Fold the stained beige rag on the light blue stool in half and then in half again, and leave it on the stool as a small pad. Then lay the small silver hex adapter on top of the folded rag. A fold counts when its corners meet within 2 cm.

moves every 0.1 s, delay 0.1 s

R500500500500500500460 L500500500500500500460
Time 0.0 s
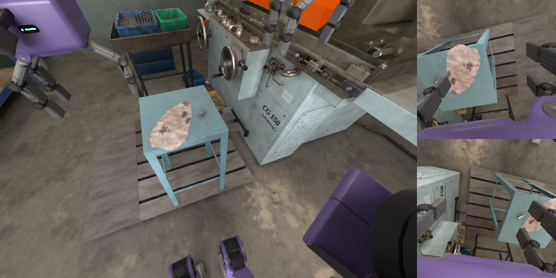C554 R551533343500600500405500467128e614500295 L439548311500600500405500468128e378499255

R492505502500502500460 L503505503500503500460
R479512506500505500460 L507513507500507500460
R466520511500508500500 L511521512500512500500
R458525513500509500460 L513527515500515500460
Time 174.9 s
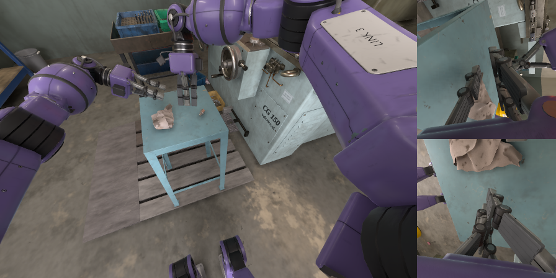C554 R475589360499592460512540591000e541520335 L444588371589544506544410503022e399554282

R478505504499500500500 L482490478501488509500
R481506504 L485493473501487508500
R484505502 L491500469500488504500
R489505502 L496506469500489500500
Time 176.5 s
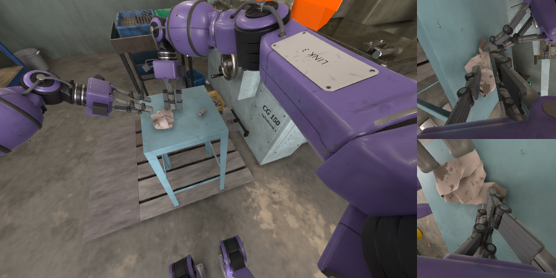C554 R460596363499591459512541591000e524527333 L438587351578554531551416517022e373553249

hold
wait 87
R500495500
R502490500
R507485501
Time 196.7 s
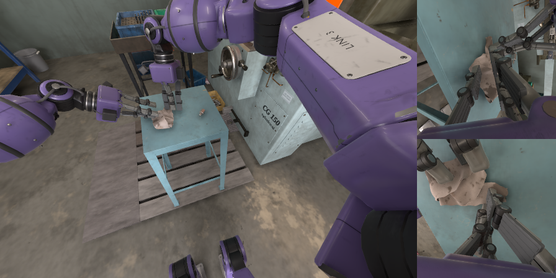C554 R461596362500597476515524596000e531520334 L441594351578554531551416517022e374556249

R501502504
R502502508
R502502510
R502503510
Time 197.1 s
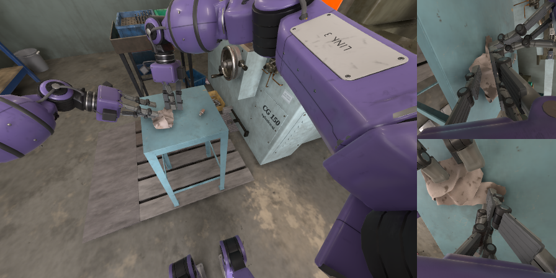C554 R461597364500597476515524596000e530521334 L441594351578554531551416517022e374556249

R502503510
R502504510
R503504510
R503504510
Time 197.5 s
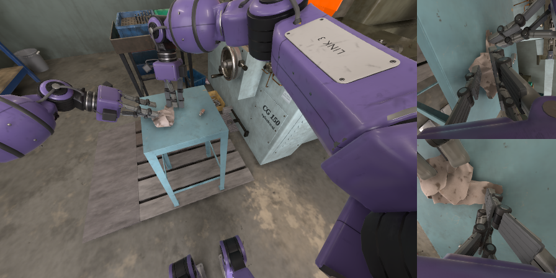C554 R462597368500597475515524596000e528523334 L441594351578554532551416517022e374556250

R503504510
R503504511
R503505512
R503505512
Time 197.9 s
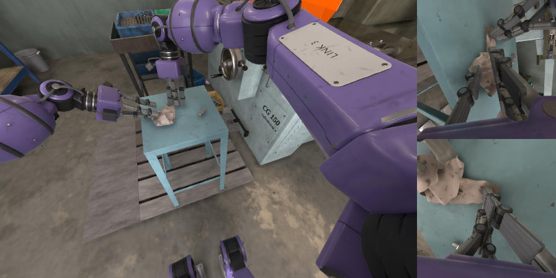C554 R463598372500597475515525596000e526524334 L441594351578554532551416517022e374556250

R504506513
R504506512
R503506509
hold
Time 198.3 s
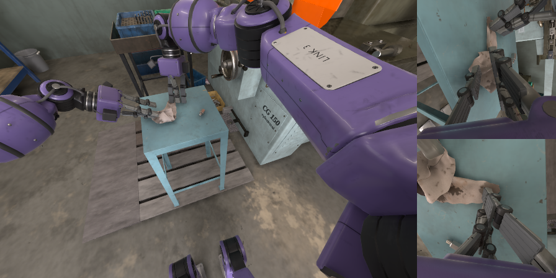C554 R463598376500597475515525596000e523526333 L441594351578554532551416517022e374556250

hold
hold
hold
hold
hold
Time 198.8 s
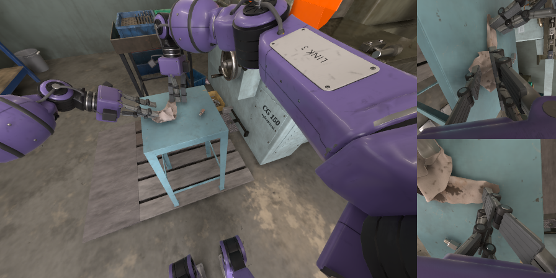C554 R464598377500597475515524596000e523526333 L441594351578554532551416517022e374556250

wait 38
L498501498
L497502494
L497501492
L497501491
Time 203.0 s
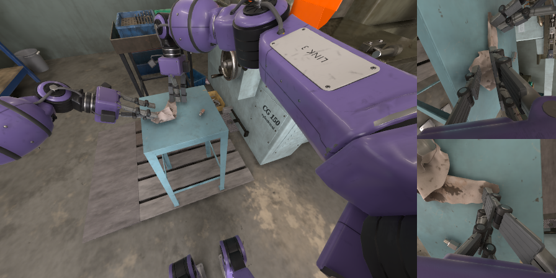C554 R464598377500597475515524596000e523526333 L440594349578554532551416516022e373556247

L496501491
R502505501 L496501492
R502502501 L498501496
R502498501
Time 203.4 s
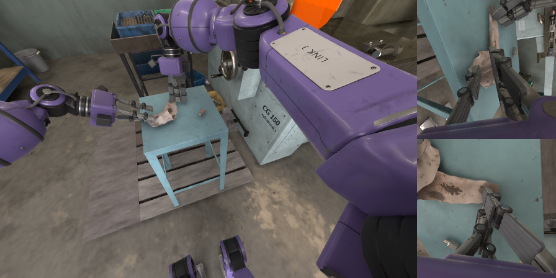C554 R464597377500597475515524596000e523525333 L439594345578554532551416517021e371555244

L500501500
hold
hold
hold
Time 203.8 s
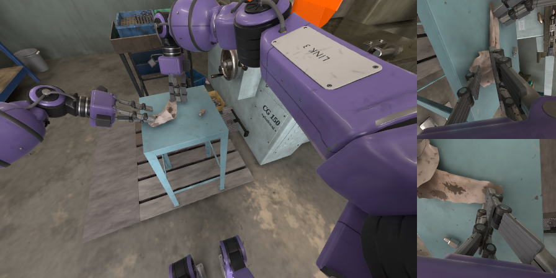C554 R464597377500597476515524596000e523525333 L439594345578554532551416517021e371555244

hold
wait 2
L500501501
hold
L500501500
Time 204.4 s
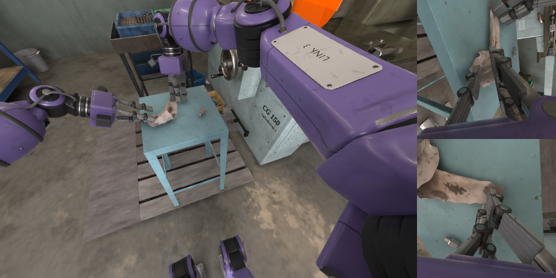C554 R464597377500597476515524596000e523525333 L439594345578554531551416517021e371555244

hold
hold
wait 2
R498488499500500500540
R497478498500499501500
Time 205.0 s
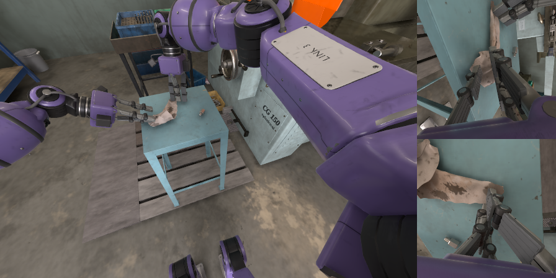C554 R464595376500597476515524596000e524524333 L439594345578554531551416517021e371555244

R497480498501494501500
R498490497503488501500
R497495498504484502500
R498496499504483502500
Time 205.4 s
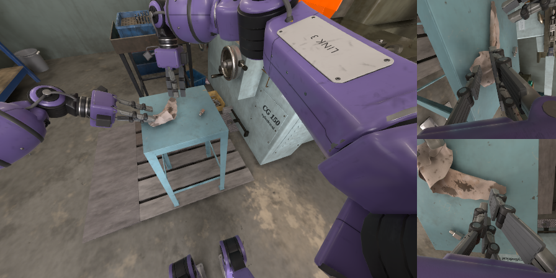C554 R463589376501598479503521598016e525520333 L439594345578554531551416517021e371555244

R498496498505483502500
R497495498505483502500
R497496498505483502500
R497496497504483502500
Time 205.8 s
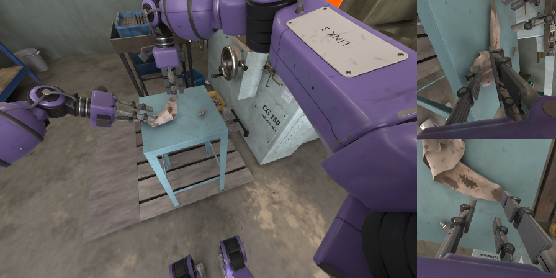C554 R462587375503599487476514596040e528517333 L439594345578554531551416517021e371555244

R497496497504483502500
R497497498505483503500
R498498498505483502500
R498498498504483502500
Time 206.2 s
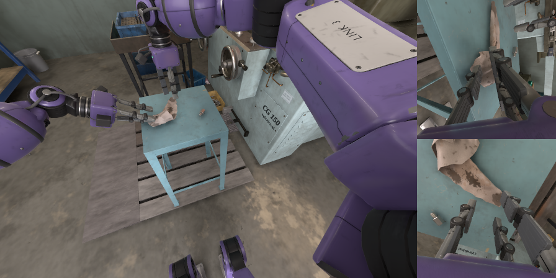C554 R461586374502600496449505586040e531515334 L439594345578554531551416517021e371555244

R497498497504483502500
R497499498503483502500
R497500498501483501500e501495499
R498500498500483500500 Le499496500
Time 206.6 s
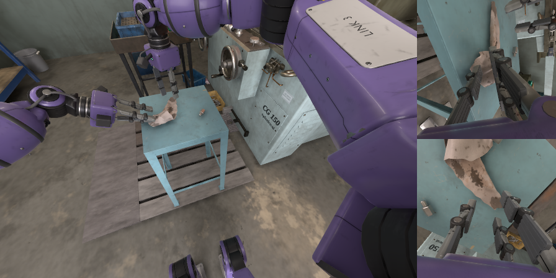C554 R459585373500600500431500572040e533513334 L439594345578554531551416517021e371555244

R497500497500482500500
R497500497500482500500
R498502497500482500500
R497502498500483500500
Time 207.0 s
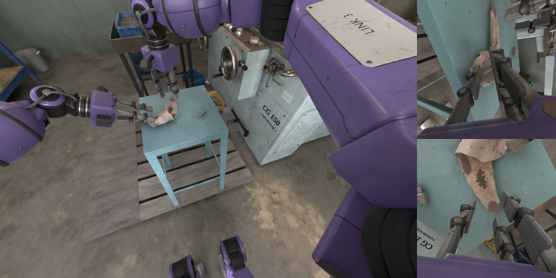C554 R458585372500600500414500551040e533514334 L439594345578554531551416517021e371554244

R498502498500483500500
R498502498500482500500
R498502498500482500500
R498502498500483500500
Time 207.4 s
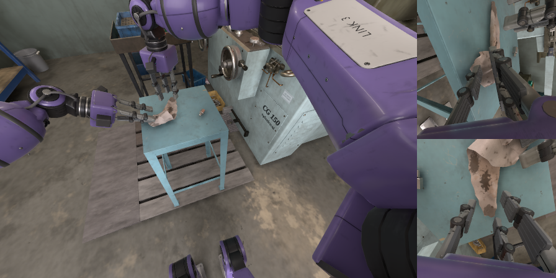C554 R457586371500600500403500525040e533515334 L439594345578554531551416517021e371554244

R498502498500487500500
R499501499500490500500
hold
R500500500
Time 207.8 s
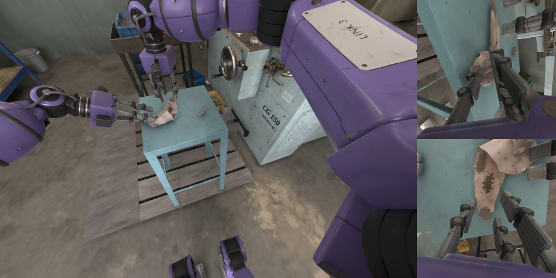C554 R457587370500600500400500507040e532516334 L439594345578554531551416517021e371554244

R500501500500500500500
hold
R500502500
R500510499500503500500
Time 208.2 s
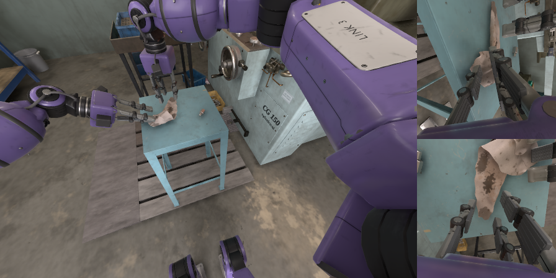C554 R457587370500600500400500506040e532516334 L439594345578554531551416517021e371554244

R500519498500505500500
R500519498
R501513499500501500500
R500509499500501500500
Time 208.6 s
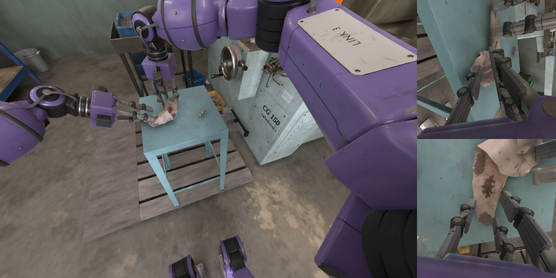C554 R457594369500600500401500511040e533519334 L439594345578554531551416517021e371554244

R500508500
R500505500
hold
hold
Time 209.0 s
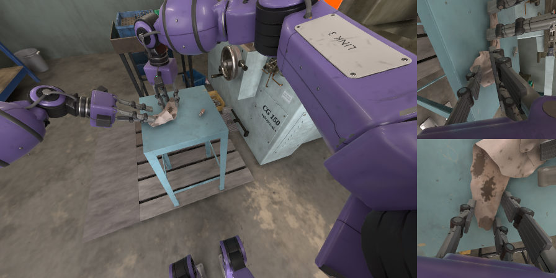C554 R457596369500600500401500512040e532520334 L439594345578554531551416517021e371554244

R500502500500500500490
R500503500500500500490
R500503500500500500490
R500503500500500500490
R500503500500500500490
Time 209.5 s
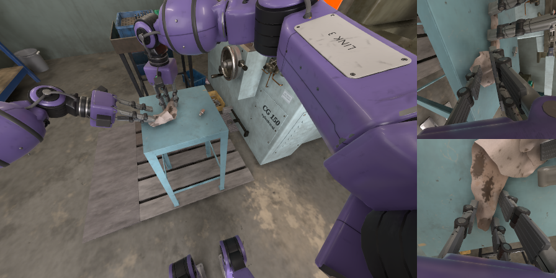C554 R457596369500600500401500512030e532520334 L439594345578554532551416517021e371554244

R500503500500500500490
R500503500500500500490
R500503500500500501490
R500503500500499501490
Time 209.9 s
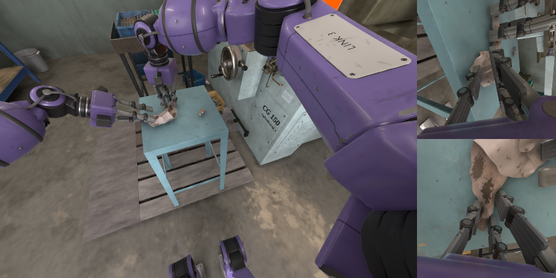C554 R457596369501600501401500512020e532520334 L439594345578554531551416517021e371554244

R500503500500499500490
hold
R500503500500500500494
R500502500500500500495
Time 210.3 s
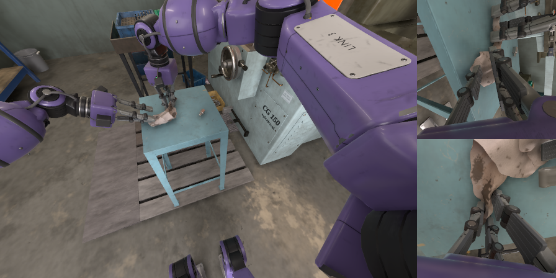C554 R457597369500600501401500511010e532520334 L439594345578554531551416517021e371554244

R500502500499500500495
R500502500499500500495
hold
hold
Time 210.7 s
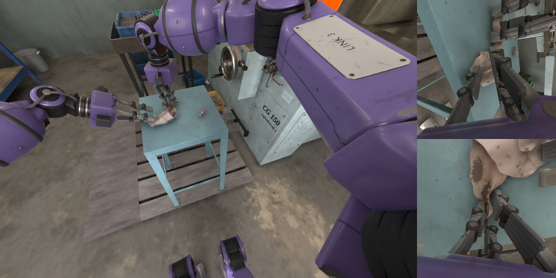C554 R457597369500600500401500511000e532521334 L439594345578554531551416517021e371554244

hold
R500501500
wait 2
L497492499
R500500500 L493484498
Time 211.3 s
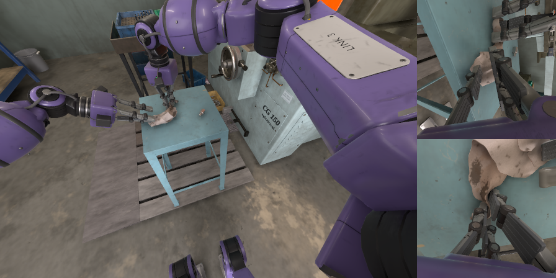C554 R457597369500600500401500511000e532521334 L438593345578554531551416517022e371553244

R500497500 L488481498500502501500
R500494500 L485485498499506502500
R500491500 L477487500498510503500
R500490499 L471489500498513504500
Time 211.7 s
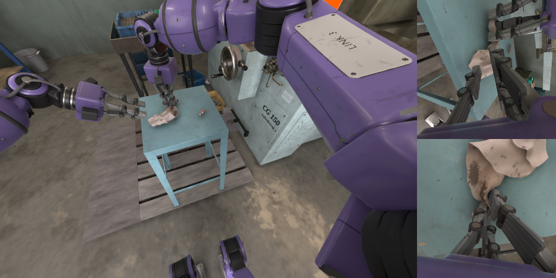C554 R457594369500600500401500511000e532520334 L429585344579557522556418512022e371549246

R499488498 L469489500498515504500
R499484497 L471490500497515504500
R500477496 L476492500498512503500
R501471494 L483495500499509503500
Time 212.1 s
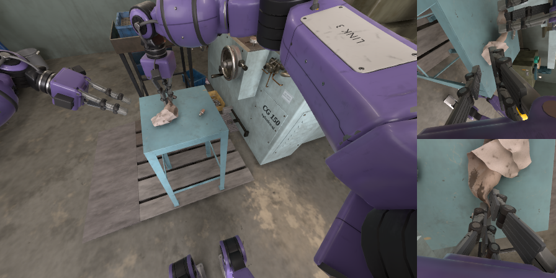C554 R457586367500600500401500511000e533516334 L417581344579561505561421503022e375546256

R500468490501500501500 L492498500499505502500
R499467486e508479497 L498499500e502499504
R499467483501500502500 Le500499500
R499467480501500503500
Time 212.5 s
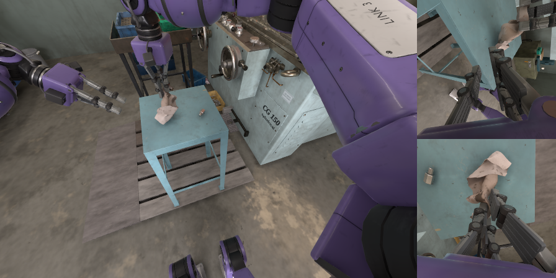C554 R456573362498600502401498511000e537507333 L416581344578562502562422502022e376545258

R499467479501500503500
R499468479501500503500
R500470480501500503500
R501474481500500503500
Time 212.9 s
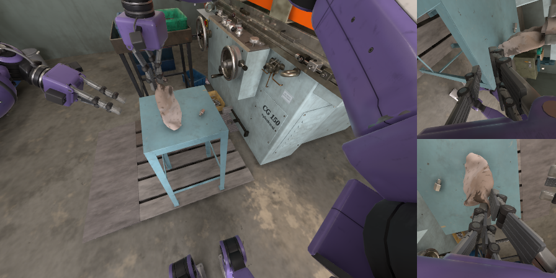C554 R456558352492600505401492511000e543500331 L416581344578562503562422502022e376545259

R502478482500500502500
R502480483500500502500
R502481483500500503500
R503481483500500503500e510488495
